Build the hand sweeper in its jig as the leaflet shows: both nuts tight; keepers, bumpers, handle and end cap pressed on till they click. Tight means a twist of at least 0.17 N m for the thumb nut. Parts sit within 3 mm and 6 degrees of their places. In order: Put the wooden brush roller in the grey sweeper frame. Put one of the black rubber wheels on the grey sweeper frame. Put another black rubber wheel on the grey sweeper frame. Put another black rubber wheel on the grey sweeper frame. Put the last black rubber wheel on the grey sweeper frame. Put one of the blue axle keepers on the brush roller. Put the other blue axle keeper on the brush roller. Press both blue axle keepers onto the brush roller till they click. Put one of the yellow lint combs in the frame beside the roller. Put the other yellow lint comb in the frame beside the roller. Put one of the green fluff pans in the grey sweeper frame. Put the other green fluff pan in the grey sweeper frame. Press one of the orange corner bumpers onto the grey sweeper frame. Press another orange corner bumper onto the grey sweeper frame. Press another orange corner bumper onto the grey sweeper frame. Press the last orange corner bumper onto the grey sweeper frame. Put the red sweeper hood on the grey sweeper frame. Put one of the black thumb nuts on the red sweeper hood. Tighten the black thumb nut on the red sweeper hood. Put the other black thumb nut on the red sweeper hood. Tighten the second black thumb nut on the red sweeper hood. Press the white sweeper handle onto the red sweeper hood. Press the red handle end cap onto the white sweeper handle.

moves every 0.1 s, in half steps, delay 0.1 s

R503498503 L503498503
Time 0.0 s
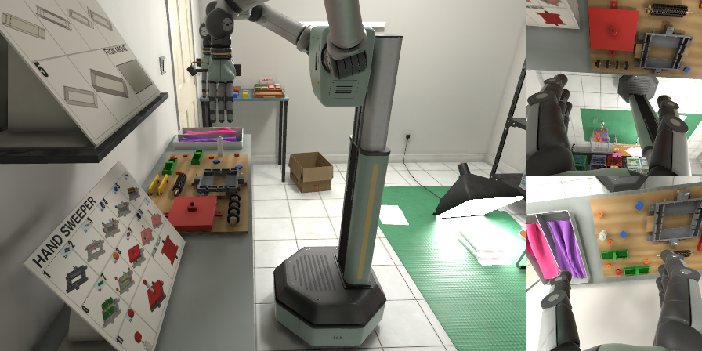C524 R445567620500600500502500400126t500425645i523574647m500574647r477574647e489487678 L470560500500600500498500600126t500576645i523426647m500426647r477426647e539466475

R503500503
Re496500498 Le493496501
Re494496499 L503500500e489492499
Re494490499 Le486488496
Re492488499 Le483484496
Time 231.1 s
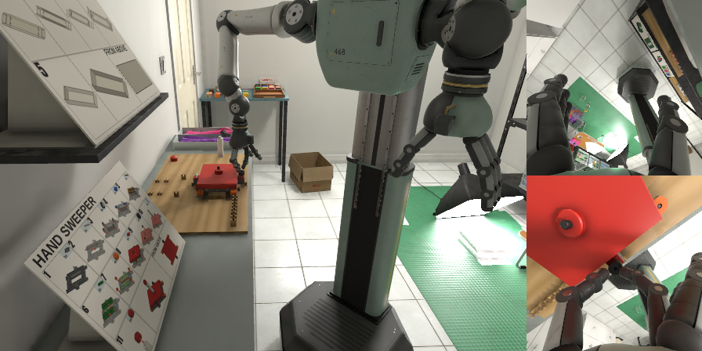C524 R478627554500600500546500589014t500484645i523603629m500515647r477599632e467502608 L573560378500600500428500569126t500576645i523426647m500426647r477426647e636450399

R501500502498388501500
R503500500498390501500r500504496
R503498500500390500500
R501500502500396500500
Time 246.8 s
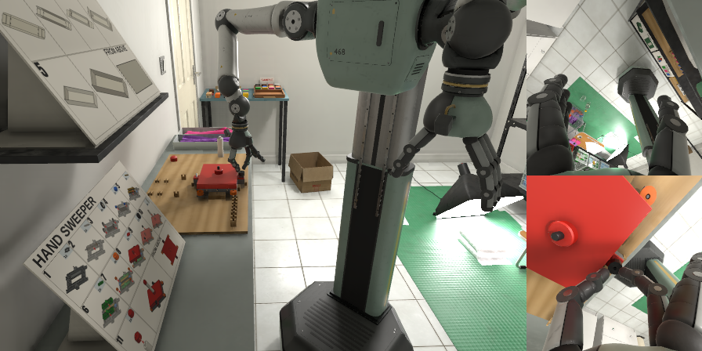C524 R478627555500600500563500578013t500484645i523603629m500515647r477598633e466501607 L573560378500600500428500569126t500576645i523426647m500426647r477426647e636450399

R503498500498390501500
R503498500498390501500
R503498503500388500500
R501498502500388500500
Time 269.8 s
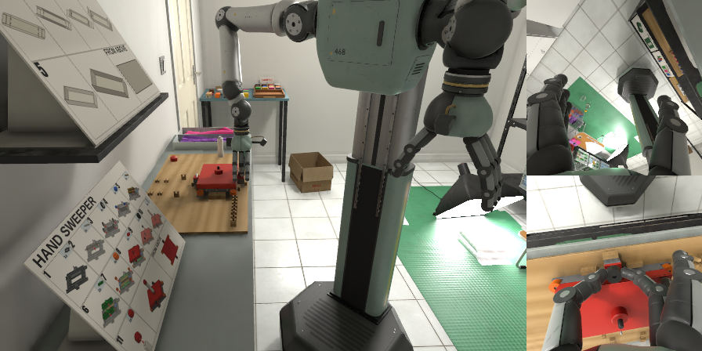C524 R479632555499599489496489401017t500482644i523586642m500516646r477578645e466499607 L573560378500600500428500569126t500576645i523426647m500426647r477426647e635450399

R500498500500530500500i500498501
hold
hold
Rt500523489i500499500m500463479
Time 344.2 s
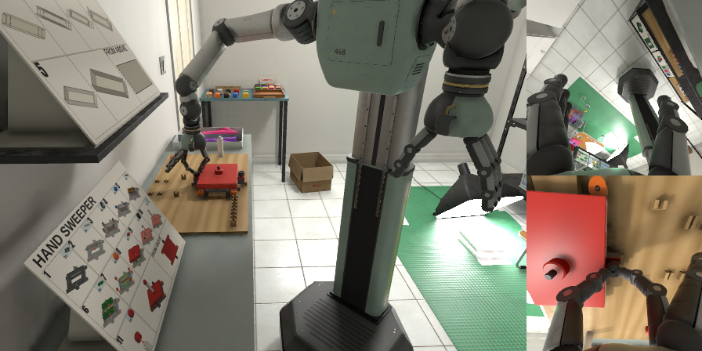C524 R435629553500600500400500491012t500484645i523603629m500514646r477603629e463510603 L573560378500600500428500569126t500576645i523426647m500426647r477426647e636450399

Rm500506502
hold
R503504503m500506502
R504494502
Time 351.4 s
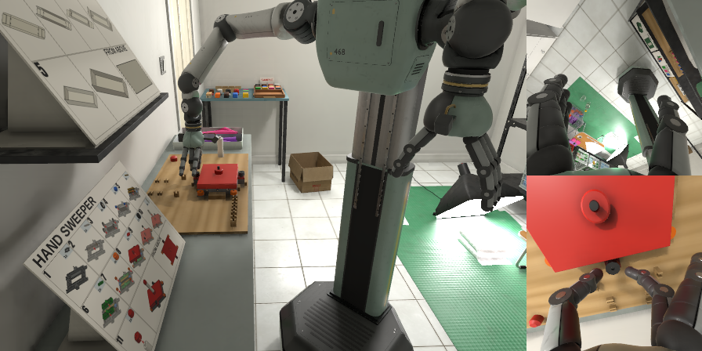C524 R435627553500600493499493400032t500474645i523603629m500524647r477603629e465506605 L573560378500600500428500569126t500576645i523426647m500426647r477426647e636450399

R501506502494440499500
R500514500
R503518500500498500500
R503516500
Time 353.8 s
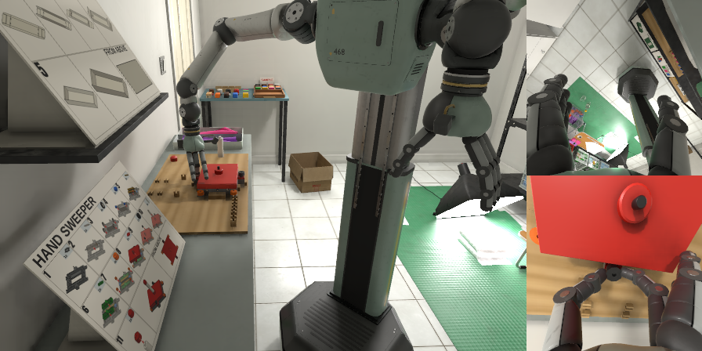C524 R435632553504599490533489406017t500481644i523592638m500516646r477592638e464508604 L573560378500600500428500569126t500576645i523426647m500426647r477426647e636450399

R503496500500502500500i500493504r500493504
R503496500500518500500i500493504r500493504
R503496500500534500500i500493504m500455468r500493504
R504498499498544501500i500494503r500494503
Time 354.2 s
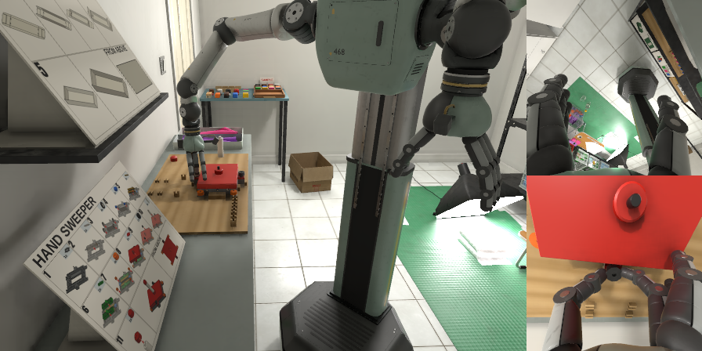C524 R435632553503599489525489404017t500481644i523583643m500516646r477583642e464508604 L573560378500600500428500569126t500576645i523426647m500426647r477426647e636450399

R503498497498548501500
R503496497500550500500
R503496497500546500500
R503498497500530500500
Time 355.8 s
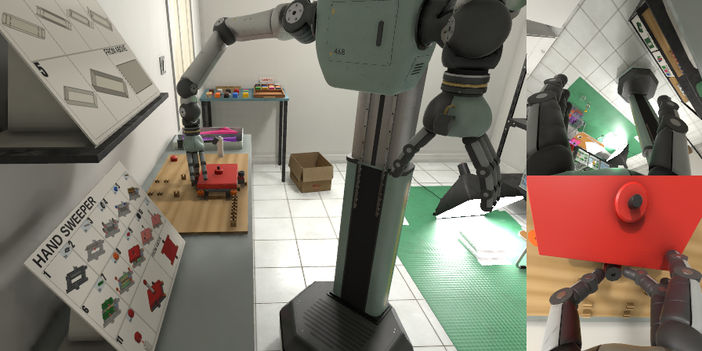C524 R435632553504599489533489406026t500477644i523579645m500520646r477579645e464508604 L573560378500600500428500569126t500576645i523426647m500426647r477426647e636450399

Rt500499501i500511494m500502501r500511494
Ri500516490r500514492
Ri500517489r500517489
Ri500512491m500501500r500512491
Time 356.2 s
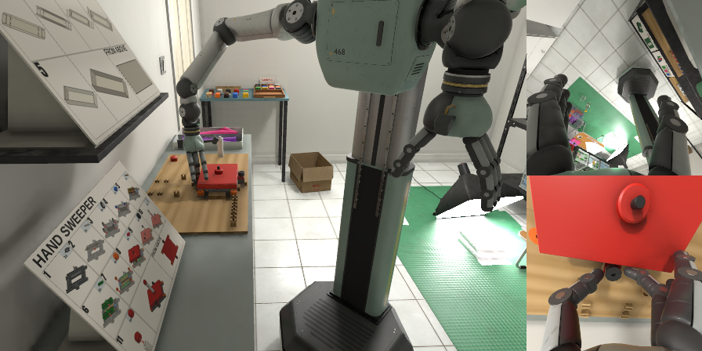C524 R435632553504599489534489407030t500475645i523590639m500522647r477589639e464509604 L573560378500600500428500569126t500576645i523426647m500426647r477426647e636450399

Ri500508494r500509493
R503498503
hold
hold
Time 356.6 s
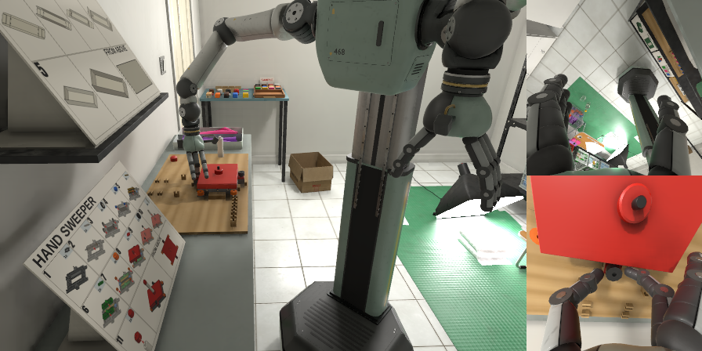C524 R435632553504599489534489406030t500475645i523600631m500523647r477600631e464508604 L573560378500600500428500569126t500576645i523426647m500426647r477426647e636450399

hold
Rt500503500i500502498m500497500r500503498
Rt500505500m500495500
hold
Rt500505500m500495500
Rt500505500m500495500
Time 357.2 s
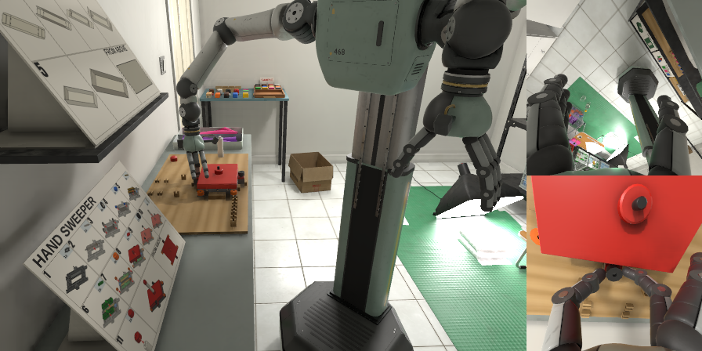C524 R435632553504599489534489406022t500479645i523602629m500519647r477603629e464508604 L573560378500600500428500569126t500576645i523426647m500426647r477426647e636450399

Rt500505498m500492497r500499501
Rt500517493i500496503m500473487r500496503
Rt500528485i500494505m500458473r500494505
Rt500531483i500494505m500455469r500494505
Rt500532482i500494505m500455469r500494505
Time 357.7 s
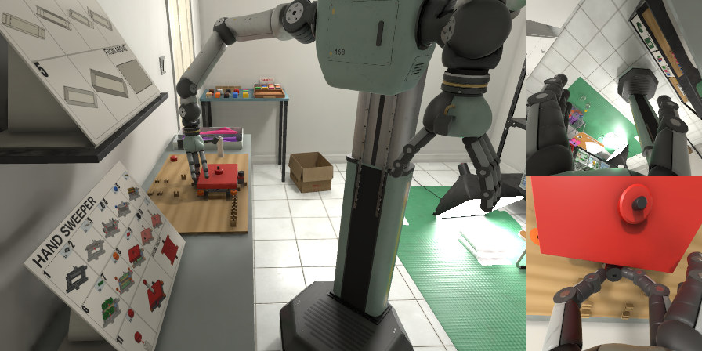C524 R435632553504599489534489407017t500482644i523598632m500517646r477599632e464509604 L573560378500600500428500569126t500576645i523426647m500426647r477426647e636450399

Rt500531483i500494505r500494505
Ri500493505r500493505
Ri500493504r500493505
Ri500493504
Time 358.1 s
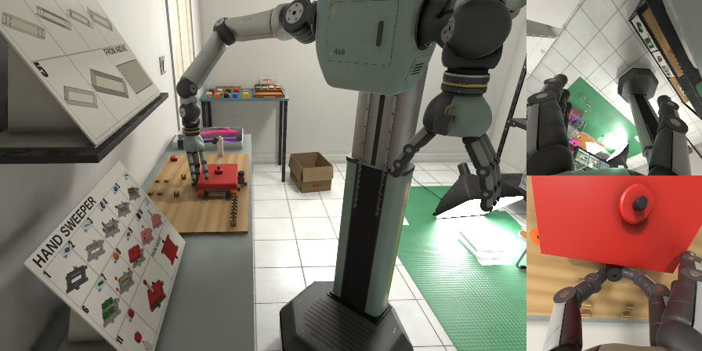C524 R435632553504599489534489407017t500482644i523591638m500517646r477592638e464509604 L573560378500600500428500569126t500576645i523426647m500426647r477426647e636450399

R502496499500510500500i500493504r500495503
R502496499500526500500i500493504r500497502
R500496500498540501500i500493504
R500496500498548501500i500493503r500498501
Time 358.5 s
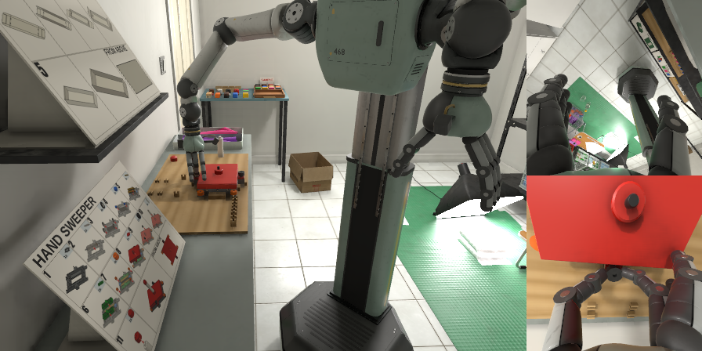C524 R435632553503599489522489403017t500482644i523583643m500517646r477587641e464508604 L573560378500600500428500569126t500576645i523426647m500426647r477426647e636450399

R502496499501550502500r500499500
R502496499500550500500
R502496499500540500500r500499501
R502496499500520500500r500496502
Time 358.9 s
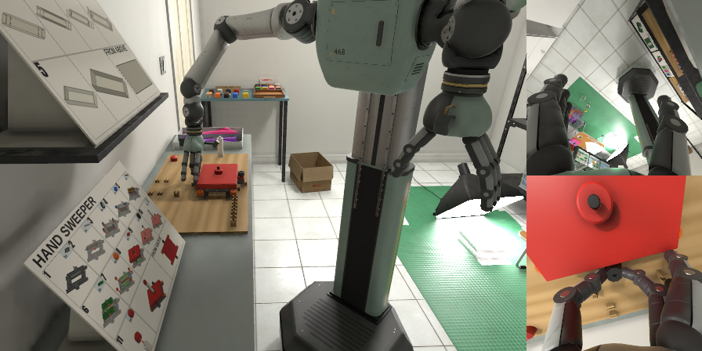C524 R435632553499599489486489402017t500482644i523577645m500517646r477585642e465507605 L573560378500600500428500569126t500576645i523426647m500426647r477426647e636450399

Rr500497501
Rr500501499
Rr500499500
R502496499498498501500t500516493m500474488r500499501
R502496499498496501500t500499500m500499500r500498501
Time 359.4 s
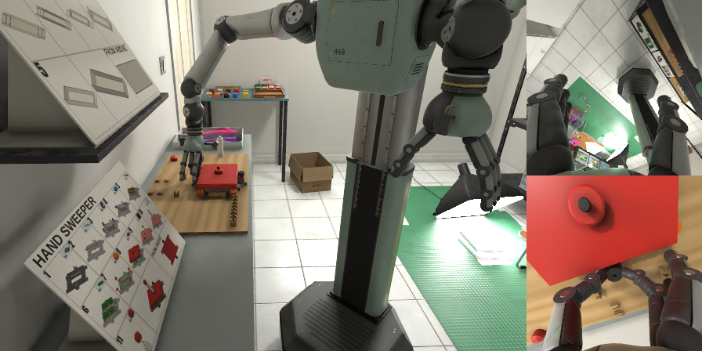C524 R435632553498599489480489403017t500482644i523577645m500517646r477583643e465507605 L573560378500600500428500569126t500576645i523426647m500426647r477426647e636450399

R502496499500488500500m500501500
R502498499500476500500
R503498500500460500500t500500499
R501498502500444500500i500502499m500501500r500502499
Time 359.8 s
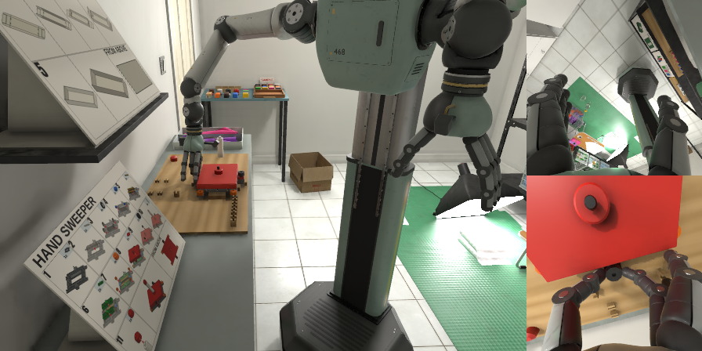C524 R435632553499599489490489401022t500479644i523577645m500518646r477581644e465507605 L573560378500600500428500569126t500576645i523426647m500426647r477426647e636450399

R500498500500442500500t500497500m500504500
R503498500500454500500t500497500m500504500
R503498500500468500500
Rm500501500
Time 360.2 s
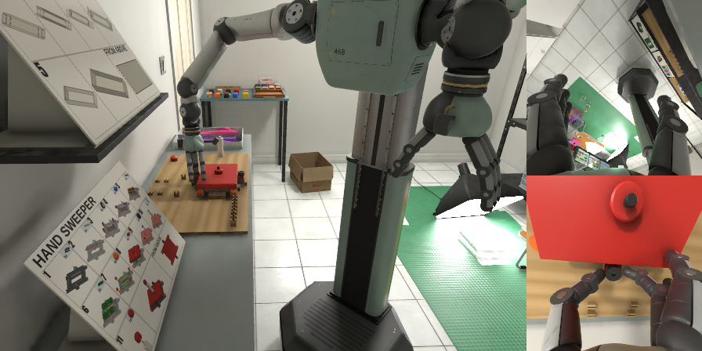C524 R435632553503599489528489405027t500477644i523579644m500521646r477583643e464508605 L573560378500600500428500569126t500576645i523426647m500426647r477426647e636450399

Ri500510495m500501500r500510494
Rt500499501i500513493r500513491
Ri500513493r500512492
Rt500502501i500517488m500497500r500513490
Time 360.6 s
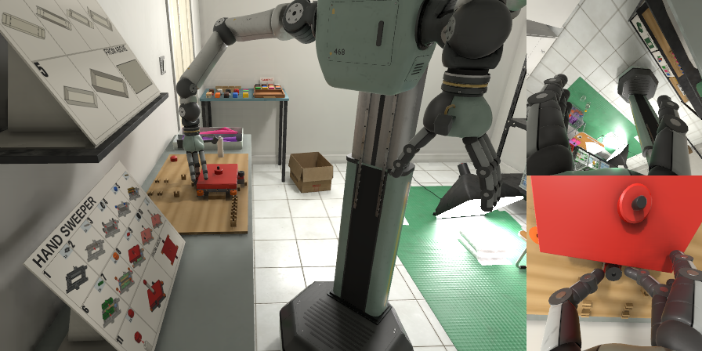C524 R435632553504599489534489407029t500476644i523586641m500523646r477590639e464509604 L573560378500600500428500569126t500576645i523426647m500426647r477426647e636450399

Rt500504500m500495500
Rt500505500
Rt500505500m500495500
Rt500501500m500495500
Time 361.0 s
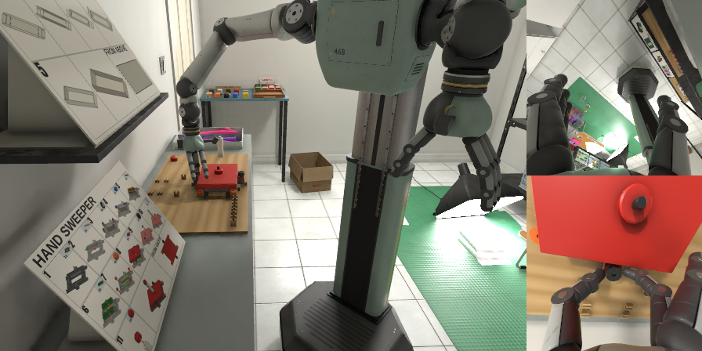C524 R435632553504599489534489406024t500478645i523601630m500519646r477602630e464509604 L573560378500600500428500569126t500576645i523426647m500426647r477426647e636450399

Rt500506498m500491497
Rt500518492i500495504m500473487r500497502
Rt500530485i500494505m500459474r500494505
Rt500532482i500494505m500456469r500494505
Rt500532482i500494505m500456469r500494505
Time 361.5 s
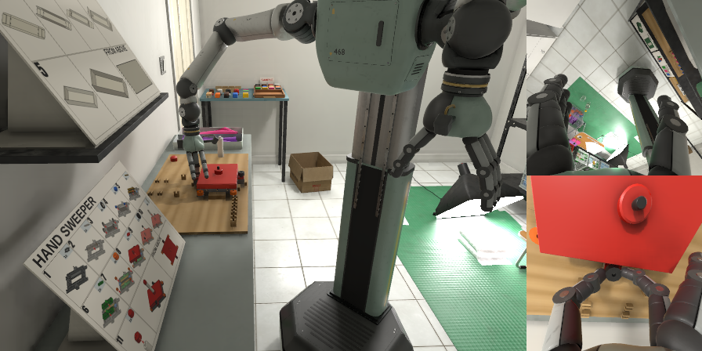C524 R435632553504599489534489407018t500481644i523599632m500516646r477600632e464509604 L573560378500600500428500569126t500576645i523426647m500426647r477426647e636450399

Rt500531483i500494505r500494505
Ri500493505m500455469r500493505
R503496500i500493504r500493505
Ri500494504
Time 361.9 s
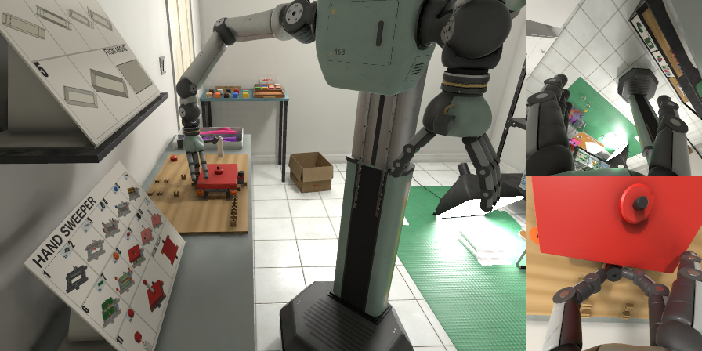C524 R435632553504599489534489407017t500482644i523593637m500516646r477593637e464509604 L573560378500600500428500569126t500576645i523426647m500426647r477426647e636450399

R503496500500510500500i500493504r500495503
R503496500500528500500i500493504r500497502
R503496500500542500500
R503496500501548502500i500496502r500498501
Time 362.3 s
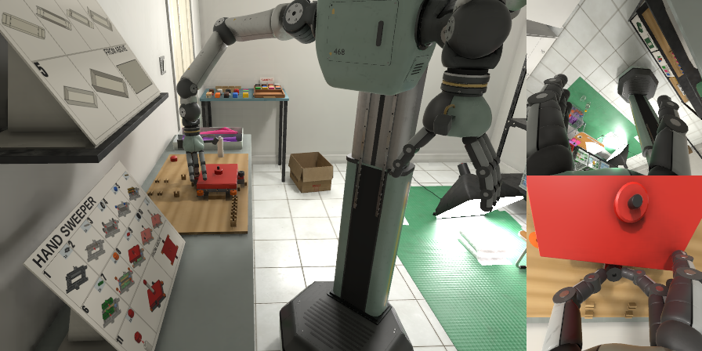C524 R435632553503599489525489404017t500482644i523584642m500516646r477587641e464508605 L573560378500600500428500569126t500576645i523426647m500426647r477426647e636450399

R504496499501550502500i500497501r500499500
R503496497498550501500
R502496499498540501500i500497501r500498501
R502496499500520500500r500496502
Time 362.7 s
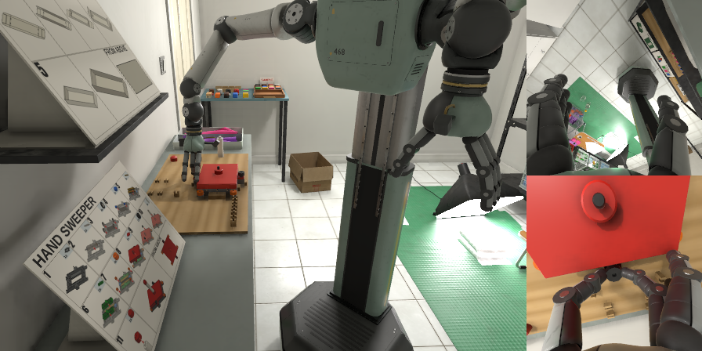C524 R435632553499599489489489401017t500482644i523580644m500516646r477585642e465507605 L573560378500600500428500569126t500576645i523426647m500426647r477426647e636450399

hold
hold
R502496499500498500500t500524489m500464479
R503496500500494500500t500508497m500486495r500501500
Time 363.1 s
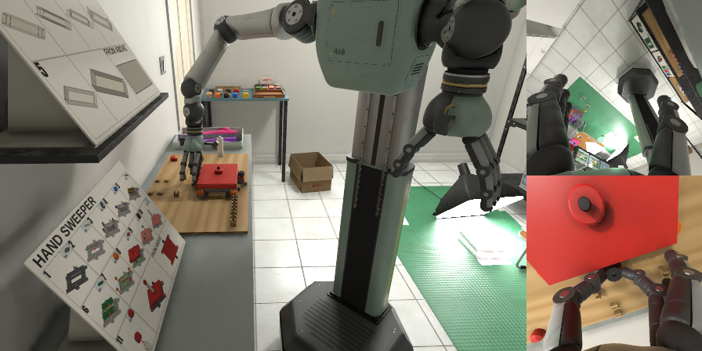C524 R435632553498599489481489402018t500482644i523578645m500516646r477581644e465507605 L573560378500600500428500569126t500576645i523426647m500426647r477426647e636450399

R503496500500484500500t500499500m500500501
R503498500500470500500m500501500
R503498500500452500500
R503498500500440500500t500500499m500501499
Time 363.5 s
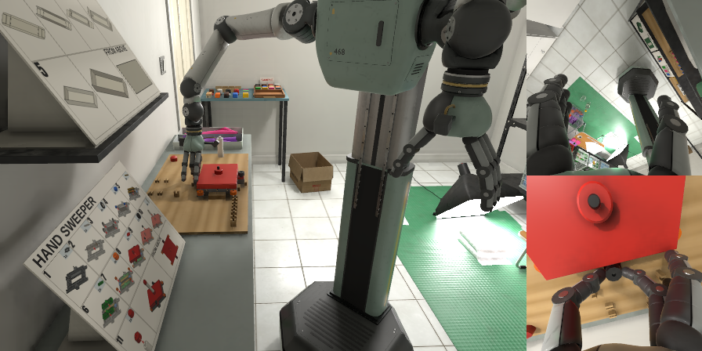C524 R435632553499599489494489401021t500479644i523578645m500518647r477583644e465507605 L573560378500600500428500569126t500576645i523426647m500426647r477426647e636450399

R500496500500448500500t500498500m500502500
R500498500500462500500t500497500m500503500
R500498500500480500500
R501498502500494500500
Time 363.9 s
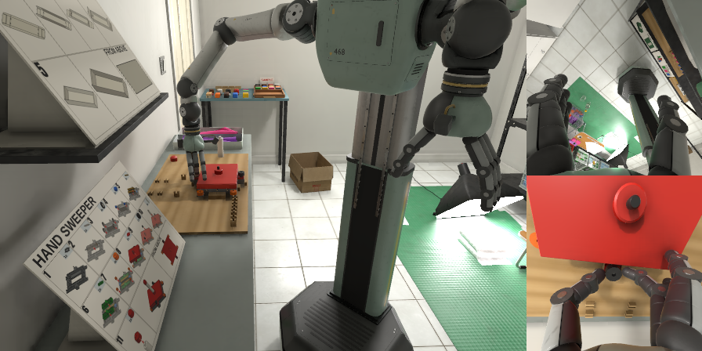C524 R435632553504599489531489406025t500477644i523578645m500520646r477583644e464508604 L573560378500600500428500569126t500576645i523426647m500426647r477426647e636450399

Ri500508496m500502500r500507496
R504498502i500516491r500509494
Rt500500501i500524485m500498500r500519486
Rt500503501m500495500
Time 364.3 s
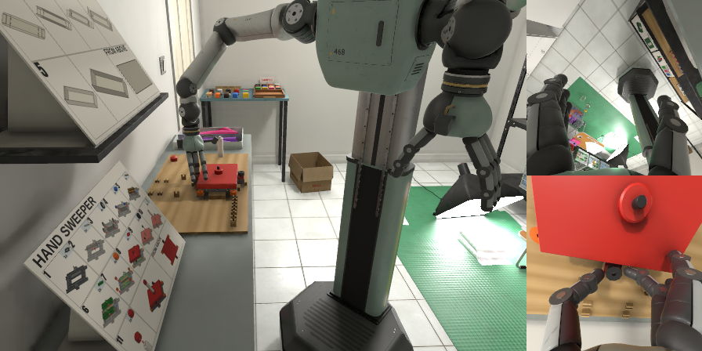C524 R435632553504599489534489406029t500476644i523584642m500522647r477587641e464509604 L573560378500600500428500569126t500576645i523426647m500426647r477426647e636450399

R501498502
Rt500505500m500495500
Rt500505500m500499500
Rt500506498m500491497
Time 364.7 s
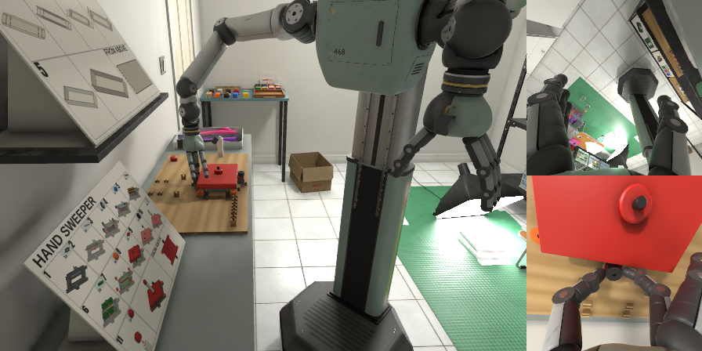C524 R435632553504599490533489406023t500479645i523602629m500519647r477602629e464509604 L573560378500600500428500569126t500576645i523426647m500426647r477426647e636450399

Rt500518493i500496504m500472487r500497502
Rt500529485i500494505m500457473r500494505
Rt500532482m500454468r500494505
Rt500532482i500494505m500454468r500494505
Rt500527487i500494505m500460476r500494505
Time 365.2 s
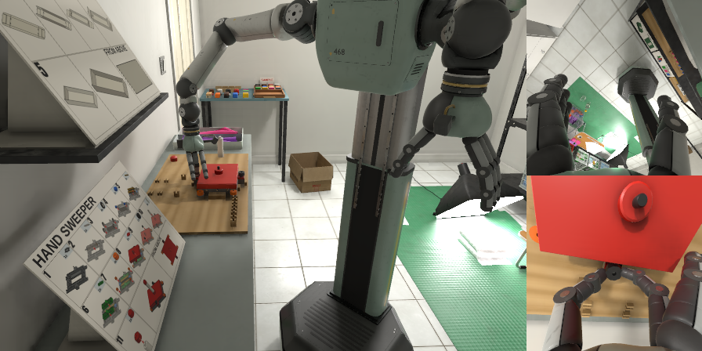C524 R434632553504599490533489406017t500481644i523597634m500516646r477597634e464509604 L573560378500600500428500569126t500576645i523426647m500426647r477426647e636450399

Rt500521491i500493505m500467483r500493505
Rt500515495i500493505m500475489r500493505
Rt500514495i500495503m500476490r500494504
R503496500500502500500i500495503m500476489r500495503
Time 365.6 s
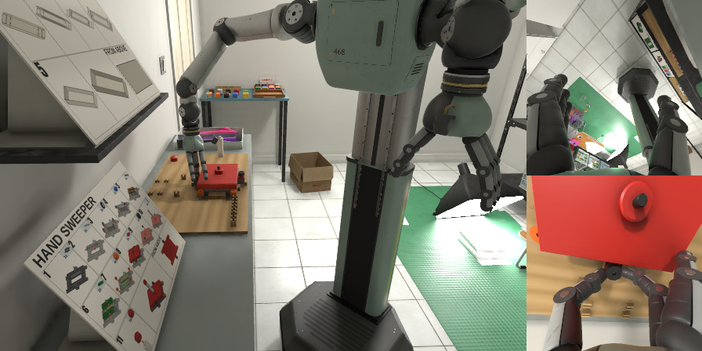C524 R434632553504599490533489406018t500481644i523590639m500517646r477590639e464509604 L573560378500600500428500569126t500576645i523426647m500426647r477426647e636450399

R503498500500518500500
R504498502500534500500i500496502
R506496501500544500500r500498501
R504498499500548500500t500519492i500497501m500471486r500498501
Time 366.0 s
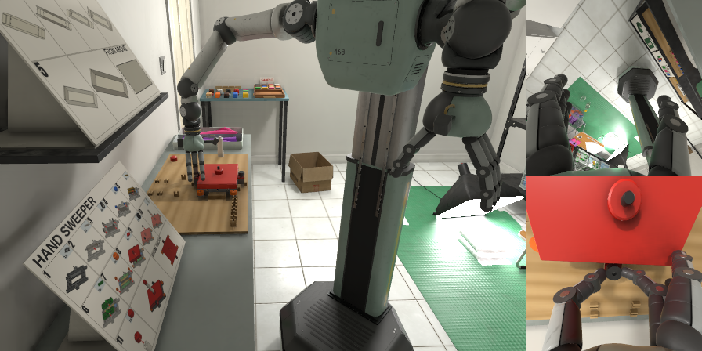C524 R435632553502599489517489402019t500481645i523585642m500517646r477585642e465508605 L573560378500600500428500569126t500576645i523426647m500426647r477426647e636450399

R504498499498550501500t500522490i500497501m500467482r500498501
R503498500498548501500t500525488i500497501m500464479r500498501
R503498500500530500500t500528486i500496502m500460475r500498501
Rt500531483m500456470r500498501
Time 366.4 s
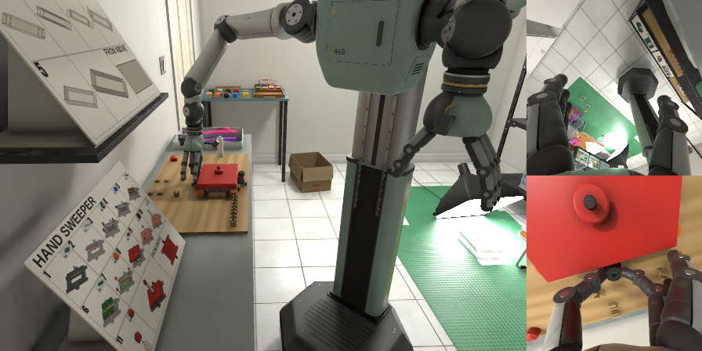C524 R435632554498599489483489402018t500481644i523581644m500516646r477583643e465507606 L573560378500600500428500569126t500576645i523426647m500426647r477426647e636450399

Rt500532482i500497501m500455468r500498501
hold
Rt500524488m500463478
Rt500509497i500501500m500486495r500501500
R502496499500496500500t500499500m500500501
R502496499500484500500m500501500
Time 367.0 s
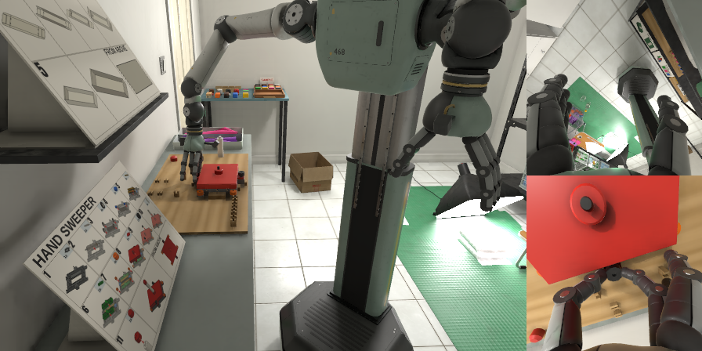C524 R435632554498599489482489402018t500481644i523578645m500516646r477582644e465507606 L573560378500600500428500569126t500576645i523426647m500426647r477426647e636450399

R502498499500468500500t500499500
R502498499500452500500m500501499
R503498500500442500500t500498499m500502499
R501498502500448500500t500496500m500504500
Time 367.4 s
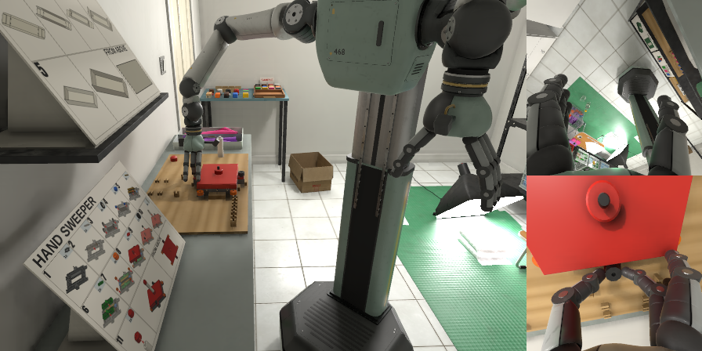C524 R435632553501599489505489401022t500478645i523579645m500518647r477583644e465507605 L573560378500600500428500569126t500576645i523426647m500426647r477426647e636450399

R501498502500462500500m500504500
R501498502500480500500
Rt500499500i500511494m500502500r500507496
Ri500514492r500508495
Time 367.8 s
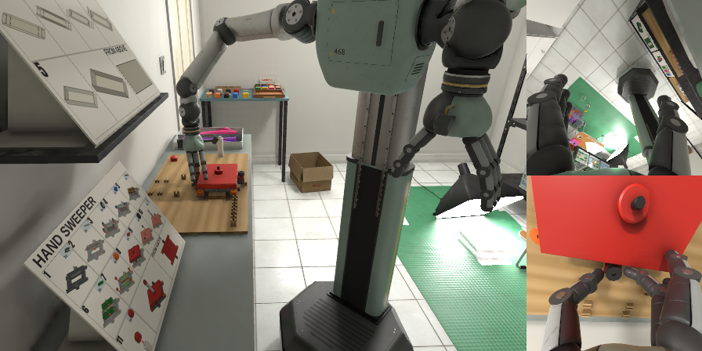C524 R435632553504599489534489406029t500475644i523579645m500522646r477583644e464509604 L573560378500600500428500569126t500576645i523426647m500426647r477426647e636450399

Ri500514492m500501500
Rt500501500i500517488m500499500r500515488
R502498499t500504500m500496500
hold
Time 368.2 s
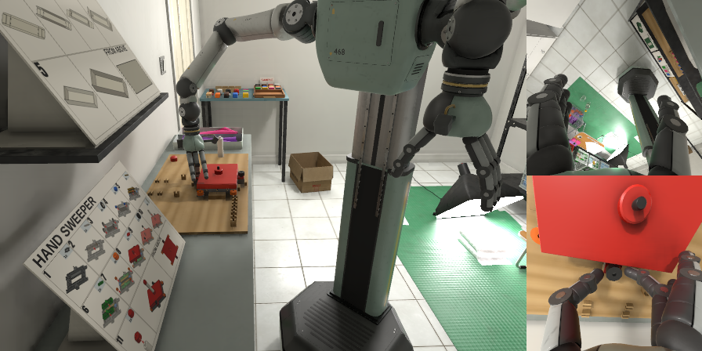C524 R435632553504599490534489406030t500475644i523595636m500523646r477590639e464509604 L573560378500600500428500569126t500576645i523426647m500426647r477426647e636450399

Rm500496500
Rt500504500m500496500
Rt500499500m500495500
Rt500505499i500501499m500492498
Rt500517493i500498501m500474487r500500499
R501500502t500529486i500495504m500460474r500497502
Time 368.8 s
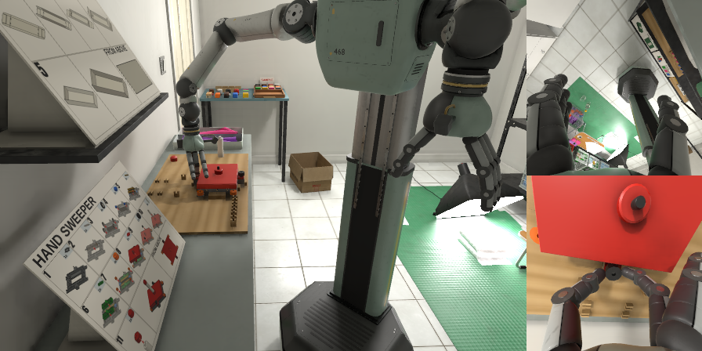C524 R435632553504599489533489406022t500478645i523601630m500518647r477600632e464509604 L573560378500600500428500569126t500576645i523426647m500426647r477426647e636450399

Rt500532483i500493505m500456470r500494504
Rt500532483i500494504m500456470r500495504
Ri500496503r500497502
R503496500498502501500t500528486i500499501m500458473r500498501
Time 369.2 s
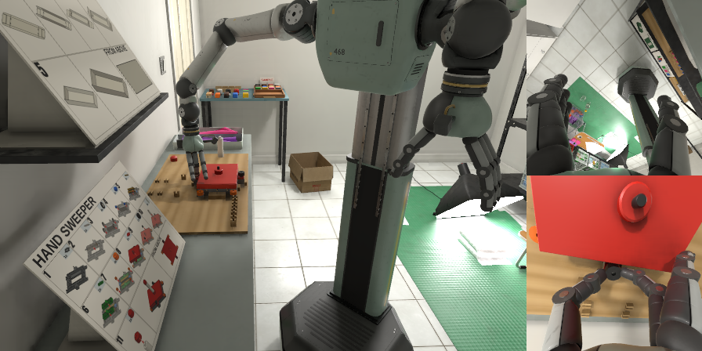C524 R434632553504599490533489406017t500481644i523591639m500516646r477591639e464509604 L573560378500600500428500569126t500576645i523426647m500426647r477426647e636450399

R503496500498518501500t500523490i500499500m500465480r500497502
R504496502500534500500t500520492m500469484r500495503
R504496502500544500500t500519492m500470485r500495503
R506498501500550500500t500520492i500496502m500469484r500498501
